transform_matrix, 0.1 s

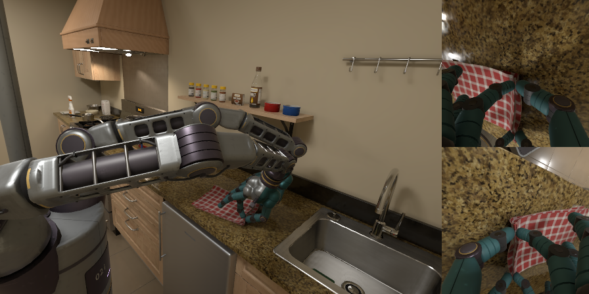R 698 301 45, -27 29 -92, -83 42 37, 1, tips 0 -16 232, 37 124 232, 0 13 234, -37 124 232. L 788 453 46, -33 18 -93, 80 -47 -38, 0, tips 0 16 232, 37 -125 232, 0 -13 235, -37 -125 232. Camera 541 -620 669, 2 95 -31, 100 0 7
right matrix: -0.495 -0.825 -0.271 0.698 -0.860 0.423 0.285 0.301 -0.121 0.375 -0.919 0.045; gripper: 0.001; thumb: 0.000 -0.016 0.232; index: 0.037 0.124 0.232; middle: 0.000 0.013 0.234; ring: -0.037 0.124 0.232
left matrix: 0.501 0.800 -0.330 0.788 0.865 -0.466 0.184 0.453 -0.007 -0.377 -0.926 0.046; gripper: 0.000; thumb: 0.000 0.016 0.232; index: 0.037 -0.125 0.232; middle: 0.000 -0.013 0.235; ring: -0.037 -0.125 0.232

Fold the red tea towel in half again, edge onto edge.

right matrix: -0.496 -0.822 -0.278 0.693 -0.859 0.420 0.292 0.303 -0.123 0.384 -0.915 0.052; gripper: 0.000; thumb: 0.000 -0.006 0.227; middle: 0.000 -0.002 0.228; ring: -0.037 0.125 0.232
left matrix: 0.501 0.797 -0.337 0.784 0.866 -0.464 0.190 0.455 -0.005 -0.386 -0.922 0.053; thumb: 0.000 0.005 0.227; index: 0.037 -0.124 0.232; middle: 0.000 0.005 0.227
